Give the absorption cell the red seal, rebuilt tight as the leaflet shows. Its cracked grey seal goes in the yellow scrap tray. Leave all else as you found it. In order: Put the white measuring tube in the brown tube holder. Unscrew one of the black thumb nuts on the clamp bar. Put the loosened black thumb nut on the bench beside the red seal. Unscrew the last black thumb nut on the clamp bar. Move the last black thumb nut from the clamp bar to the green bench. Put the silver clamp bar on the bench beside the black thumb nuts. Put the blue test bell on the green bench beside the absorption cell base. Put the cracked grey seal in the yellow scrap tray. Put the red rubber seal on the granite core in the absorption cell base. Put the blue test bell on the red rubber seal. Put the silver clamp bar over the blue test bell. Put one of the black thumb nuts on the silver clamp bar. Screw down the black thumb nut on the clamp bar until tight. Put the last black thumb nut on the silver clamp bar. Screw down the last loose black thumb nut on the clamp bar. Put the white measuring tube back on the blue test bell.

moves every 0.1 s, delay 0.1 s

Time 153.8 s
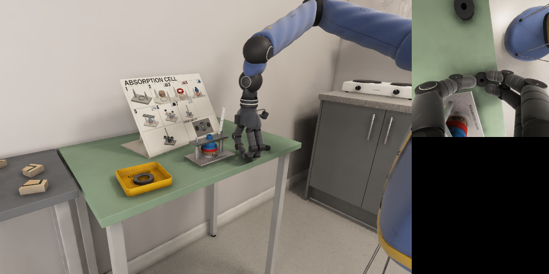C519 R537588452500600500540500408017t500481657i515520660m485520660e609458519

R501460498t500515492i500485492m500486493e514476495
R501455498500498500500t500513493i500487493m500488494e516475495
R500459498500486499500t500515492i500485492m500486493e514476494
R498466498500472499500t500517490i500483491m500484492e510479493
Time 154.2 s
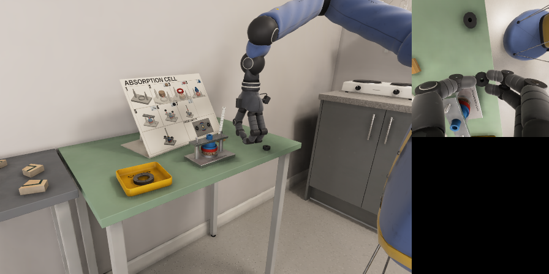C519 R537572452499600500543501410017t500481658i515520660m485520660e615448517

R493472497500461499500t500519488i500482489m500482490e505481491
R489476496500455500500e500482489
R484482495500452500500e493485488
R479486494500451500500e487487487
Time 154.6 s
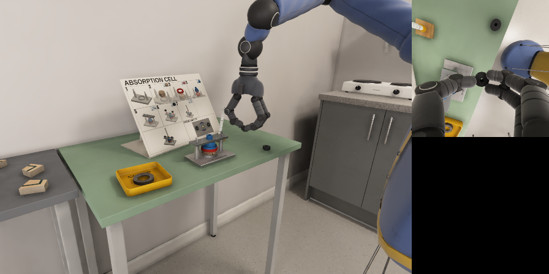C519 R533561451500600500585500448017t500481658i515520660m485520660e617439512

R476492493500451500500e483490486
R475496493501452500500e481492485
R474498493501452500500e479493484
R474499493500452500500e481493485
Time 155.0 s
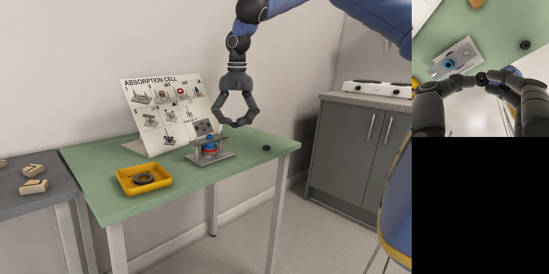C519 R525559449500600500600500507017t500481658i515520660m485520660e610434506

R474498493500452501500e482492484
R475498493500452501500e483492484
R475498493500451501500e482492482
R474499493500451500500e481492481
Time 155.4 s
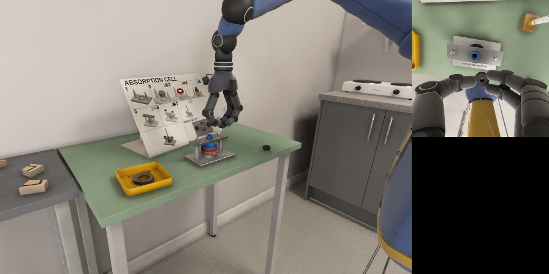C519 R513558446500600500566500575017t500481658i515520660m485520660e601430498

R473499493500451501500e481492480
R473499493500451501500e481492478
R473499493500450501500e480492476
R474500492500450500500e480492476
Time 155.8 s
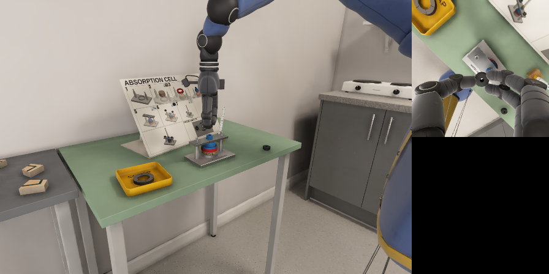C519 R501559444500600500501500600017t500481658i515520660m485520660e593425489

R478504493500459501500
R486513495500478501500
R493516497
Rt500518489m500483490
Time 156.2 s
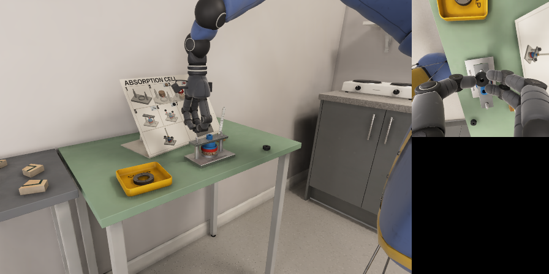C519 R494562442500600500455500589017t500481658i515520660m485520660e585424481

Rt500515492i500485491m500486492
R501499498t500512493i500487492m500487493
hold
hold
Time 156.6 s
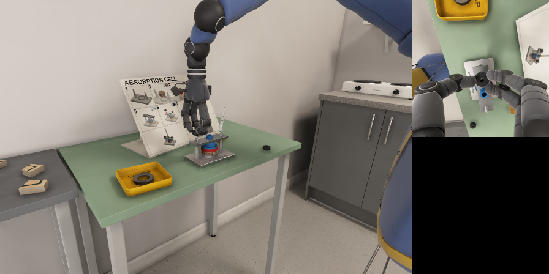C519 R493564442500600500456500590017t500481658i515520660m485520660e584425481

hold
R501499499
hold
hold
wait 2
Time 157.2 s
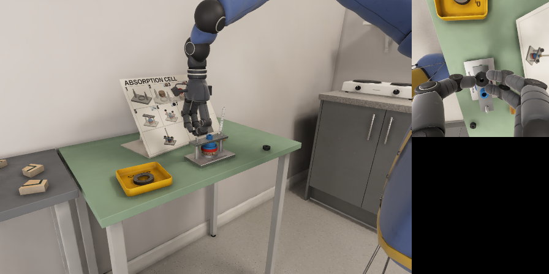C519 R493564442500600500456500590017t500481658i515520660m485520660e584425481

R501501498
R501503498
R501503498
R500502499
R500502499
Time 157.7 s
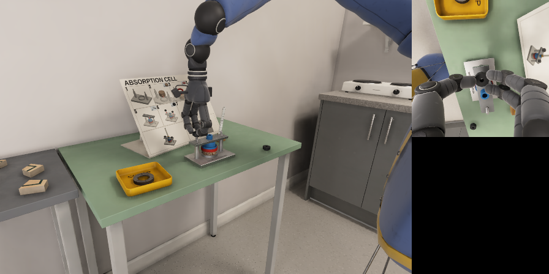C519 R494565442500600500456500590017t500481658i515520660m485520660e584426482

R500503499
R500504498
R500504498
R500505498
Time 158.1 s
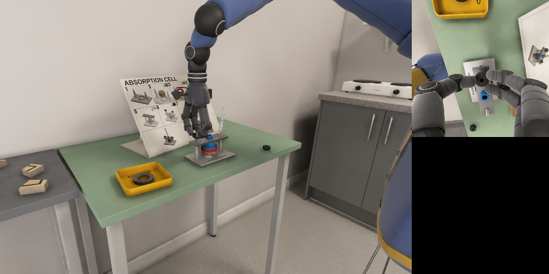C519 R494567442500600500456500590017t500481658i515520660m485520660e583427482

R500504498
R501503498
R500499499t500514493i500485492m500486492
R500499498t500515492i500484491m500485491
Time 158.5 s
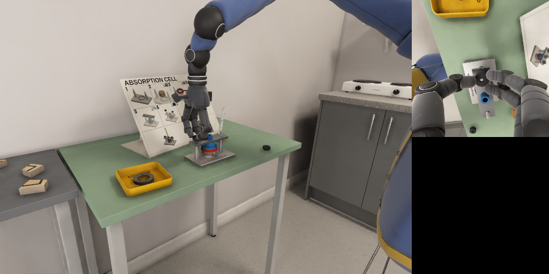C519 R494569442500600500456500590017t500481657i515520660m485520660e583428482

hold
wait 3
R500499498500520500500t500517491i500483491m500484490
R499499498500541500500t500519489i500481489m500482489
R499499498500552500500
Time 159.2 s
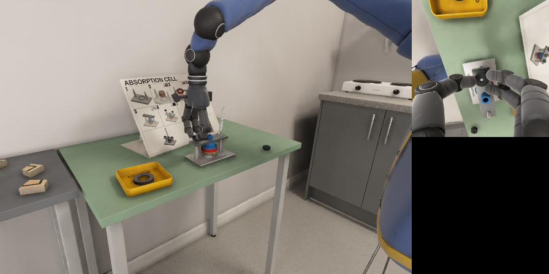C519 R494569442500600500464500593017t500481658i515520660m485520660e583429483

R499499498501553500500
R499499498501553500500e496517511
R500499498500552500500
R500499498500552500500
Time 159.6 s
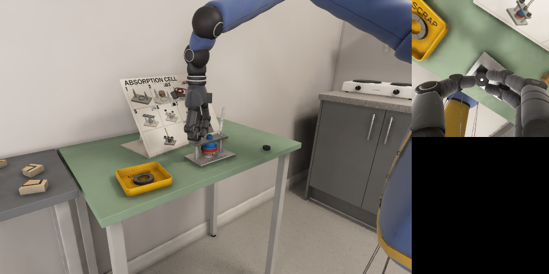C519 R493569442499600500538500593017t500481658i515520660m485520660e582437489

R500499499500552500500e497519510
R500499498500552499500
R501499498500552499500
R501499498500552500500e497517509
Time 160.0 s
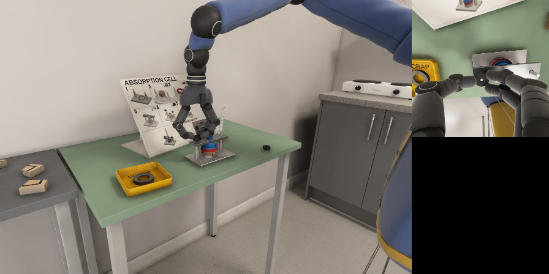C519 R492569442499600500591500542017t500481658i515520660m485520660e582444494

R502499498501551500500
R502499498500552500500
R502499498500552499500
R502499499500552499500e498516507
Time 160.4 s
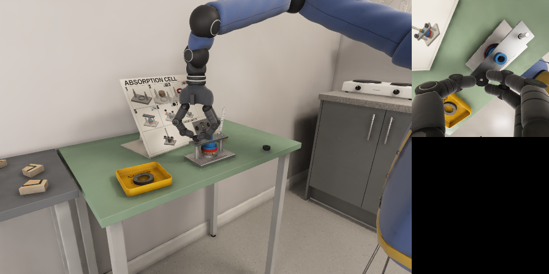C519 R492569443499600501595501469017t500480658i515520660m485519660e581450498

R502500498500551499500
R502500498500550500500
R502500498500550500500e499516507
R503499498500550500500
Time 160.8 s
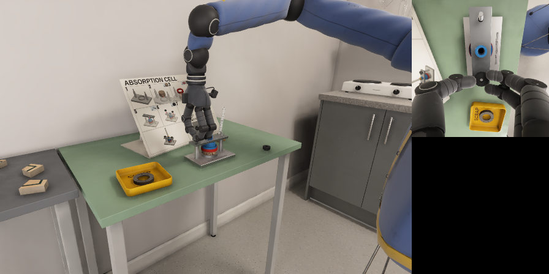C519 R493569443500600501549501413017t500480658i515520660m485520660e581456501

R502499497499550500500
R502499497499548500500e499514506
R502499497499546500500e500502501
R502499497500546500500e500494497
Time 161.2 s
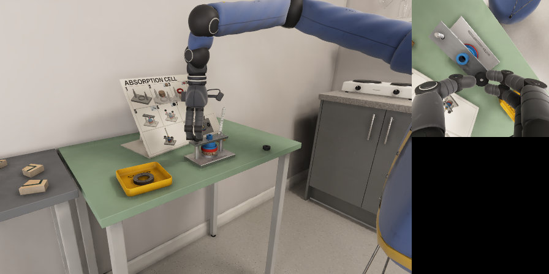C519 R493569443500600500479500402017t500480658i515520660m485520660e581462503

R502499497500548500500
R502499497500549500500e500509504
R502499497499548500500e500509504
R501499497500546500500e501495499
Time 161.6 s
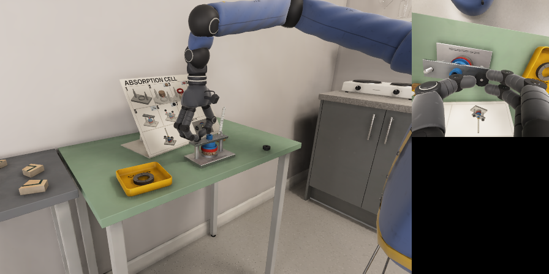C519 R494569443501600500422501437017t500481658i515520660m485520660e581461503

R501499497500547500500e501496499
R501499497500548501500
R501499497500540501500t500511495i500490495m500489494e500508504
R500499498500520500500t500501500i500499500m500499500e500499500
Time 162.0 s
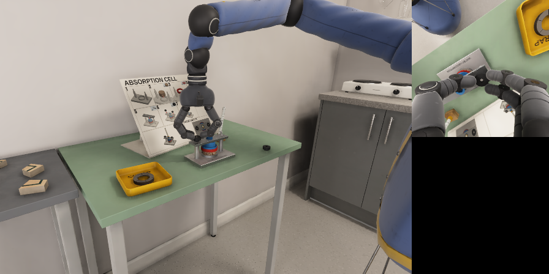C519 R494569443501600500400501501017t500481658i515520660m485520660e581461503

R500499499500496500500t500498500i500501500m500501500e501485494
R500499499500473500500t500497500i500503500m500503500e503479492
R500499499500459500500t500496500i500504500m500505500
R499499500500453500500t500496500i500504500
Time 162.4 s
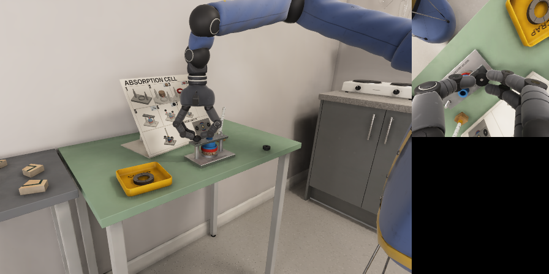C519 R494569443501600500400501502019t500479658i515521660m485521660e581456501

R499499500500451500500t500496500e502488495
R500498500500449500500
R500498499500450500500e501485493
R500499499500450500500
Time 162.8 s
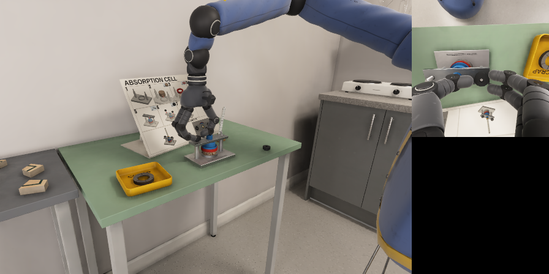C519 R494569443501600500422501437028t500474658i515525660m485525660e582450498

R499499499500450500500e501486492
R499499499500450500500
R499498499500452500500e500495497
R499499499500454500500
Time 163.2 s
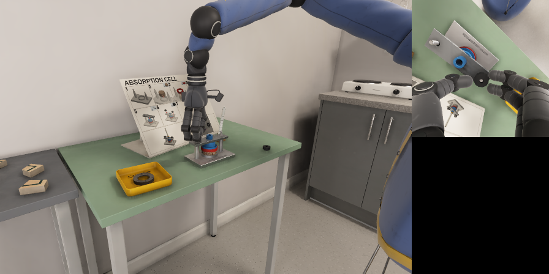C519 R493569443501600500483501401028t500474658i515525660m485525660e582444494

R499500499500455500500
R499499498500451500500e500487490
R500498498500449500500
R500498498500448500500e500484488
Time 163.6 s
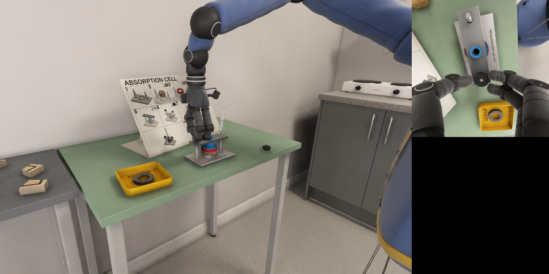C519 R493569443501600500549500413028t500474658i515525660m485525660e582440492

R500499498500448500500
R500499498500447500500e499484486
R500500497500447500500
R500498498500448500500e500484486
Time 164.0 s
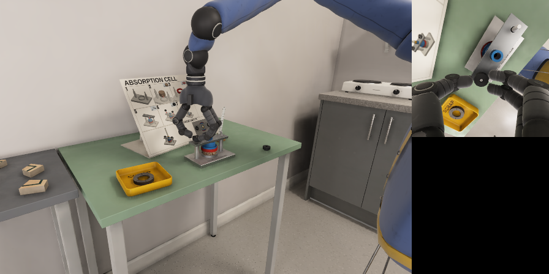C519 R493569443500600501596500471028t500474658i515525660m485525660e581433486

R501499498500448500500
R500498498499448500500e500484484
R500499498499448500500
R501498498500447500500
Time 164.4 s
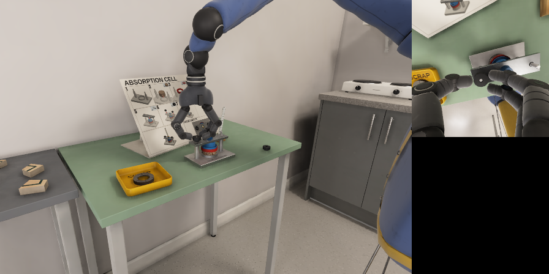C519 R493569442500600501593499536028t500474658i515525660m485525660e581426479

R502499498500447501500
R501499498500448501500e499485482
R501499499500448500500
R501499498500448500500
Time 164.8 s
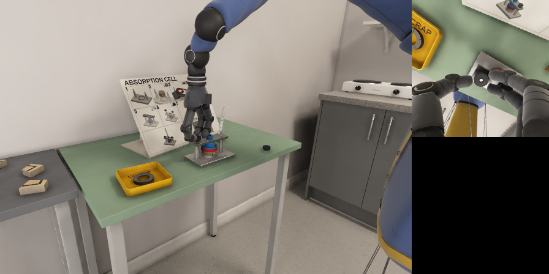C519 R493569442500600500534500594028t500474658i515525660m485525660e582419471

R501499499500448500500e498488479
R501499499500449500500t500504501i500497500m500497500
R500498499500463500500t500506501i500495500m500495500
R500499499500481500500i500495500m500495500e498502502
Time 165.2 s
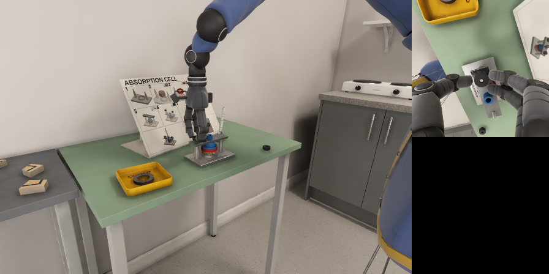C519 R493569442500600500461500592027t500474658i515525660m485524660e581413462

Rt500504500i500495500m500495500
Rt500498500i500498500m500498500
Rt500505496i500496497m500495497
Rt500514491i500489494m500489494
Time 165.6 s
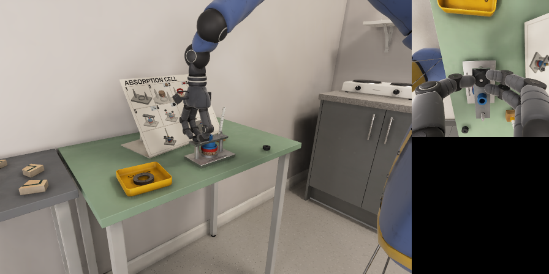C519 R493569442500600500446500584019t500478659i515519660m485519660e581412462

Rt500518489i500486492m500486492
Rt500514492i500489494m500489494
Rt500515492i500487494m500487494
R501498498
hold
Rt500516491i500486493m500486493
Rt500517490i500484492m500484492
Rt500519489i500483491m500483491
R500499498500508500500t500519488m500482490e499509512
R500499498500528500500t500518489m500483491
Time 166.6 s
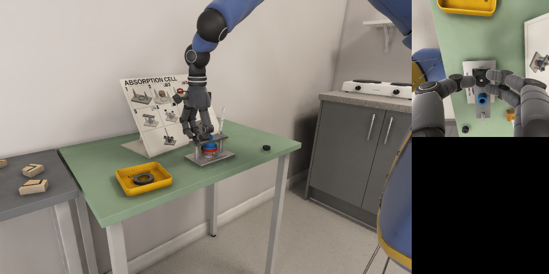C519 R494569442500600500446500584017t500480658i515520660m485520660e581412462

R500499499499546500500t500517489
R500499499499554500500
R500499498500555500500
R500499498500553500500t500516490i500484492m500484492
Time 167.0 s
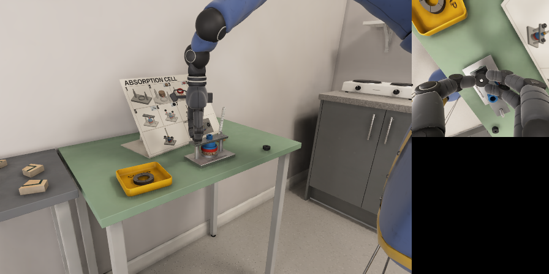C519 R493569442500600500498500600017t500480658i515519660m485519660e582419471

R500499498500552500500m500485492e498519519
R500499499500552500500i500485492
R500499499500552500500t500516491
R500500499500552500500e498520517
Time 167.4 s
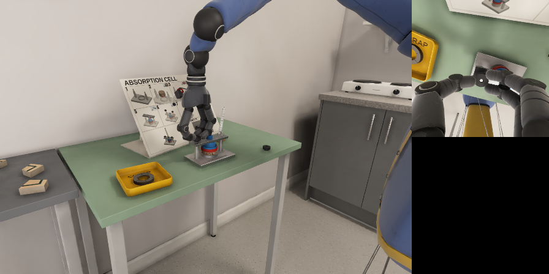C519 R493569442500600500568500573017t500480658i515519660m485519660e582426479

R500500499500552500500
R500500499500552500500
R501499499500552500500e499520515
R501499499500552500500
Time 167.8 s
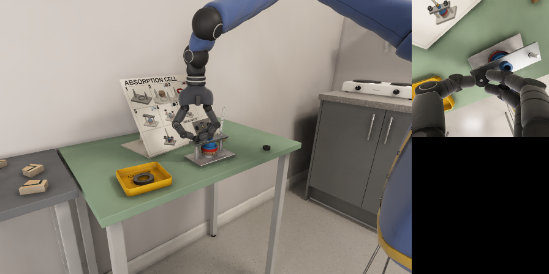C519 R493569443500600500600500507017t500480659i515519660m485519660e582433486

R501499499500552500500
R501499499500552500500e498519513
R501499499500552499500
R501499499500552499500t500515491i500486492e497517510
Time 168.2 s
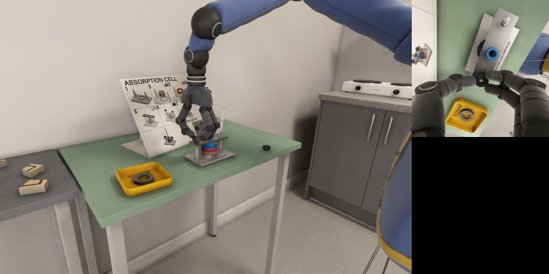C519 R493569443500600500578500437017t500480659i515519660m485519661e582441492

R501499499500552500500m500486492
R502499498501552500500
R501499498500552500500e498518509
R501499498500552500500
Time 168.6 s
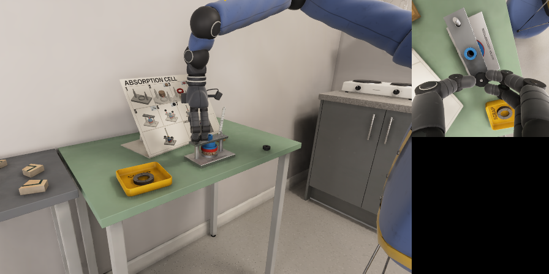C519 R493569443500600500514500401017t500480659i515519660m485519660e582447496

R501499498500552500500
R501499498500550500500e498516507
R501499498500549500500
R501499498500549500500
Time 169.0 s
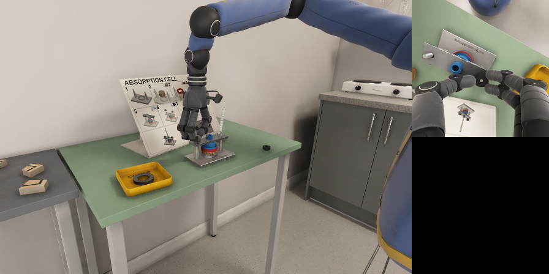C519 R493569443500600500451500413017t500480659i515519660m485519660e582454500

R501499498500550500500e498515506
R501499497500550500500
R501499497500549500500
R501499497500536500500t500507496i500493496m500493496e498508502
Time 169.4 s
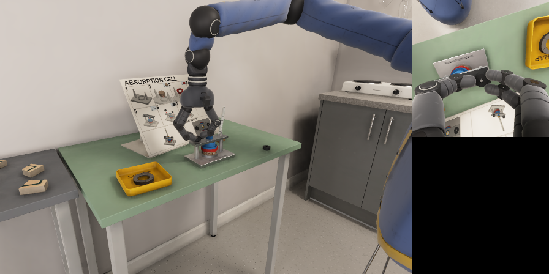C519 R494569443500600500406500466017t500480659i515519660m485519660e581459502

R500499498500516500500t500499500i500500501m500499500e499495497
R500499498500492500500t500498500i500502500m500502500e501481491
R501499498500470500500t500497500i500503500m500503500
R500499499500457500500t500496500i500505500m500505500e501484492
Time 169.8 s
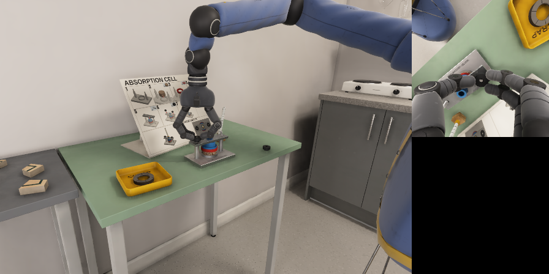C519 R494569443500600500400500502018t500479658i515520661m485520661e581457501

R500499500500452500500t500495500i500505500m500505500
R500498500500450500500i500503500m500504500
R500498499500449500500t500498500m500501499e500486492
R499498499500450500500
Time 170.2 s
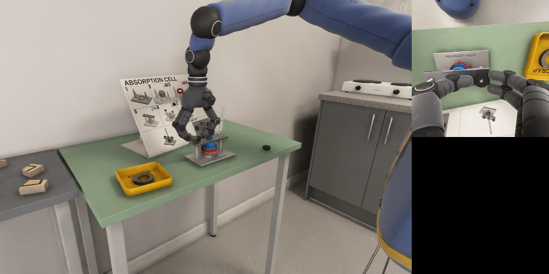C519 R494569443500600500420500440029t500474658i515525661m485525661e582451499

R499498499500452500500
R500499500500453500500e500489493
R500499500500455500500e499494495
R499499499500453500500
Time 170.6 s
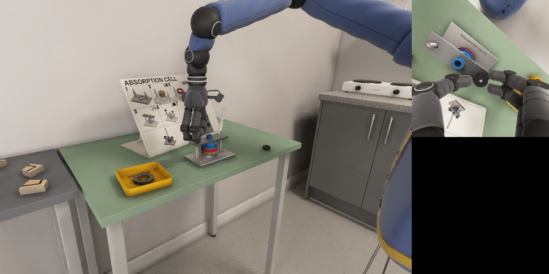C519 R493569443500600500478500402029t500473658i515525661m485525660e582445495

R499500498500450500500
R499499498500448500500
R500498498500447500500e499484488
R499498498500447500500
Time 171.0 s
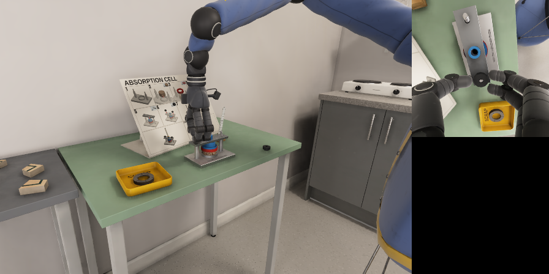C519 R493569443501600500547500412029t500473658i515525661m485525660e582441492

R500498498500448500500e499483486
R500499498500448501500
R500498498500448501500
R501499498500447500500e499484485
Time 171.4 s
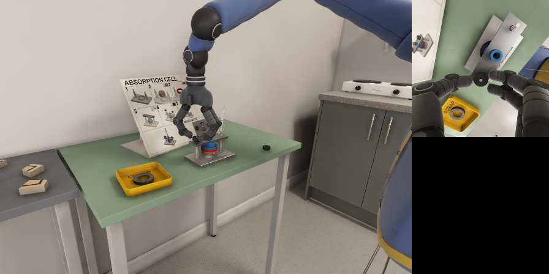C519 R493569443500600500595500468029t500473658i515525661m485525660e582433486

R500499498500448500500
R500498497500448500500
R500499498500447500500e499485483
R501498499500447500500
